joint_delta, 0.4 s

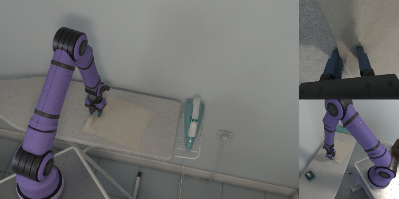R joints 55 42 -2 123 3 15 -4, 502 -482 892, -1 -1 -100, -82 -58 1, 32. Camera -558 58 2407, 50 -42 -76, -56 -82 8

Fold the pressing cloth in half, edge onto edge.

R516503506500498496490492
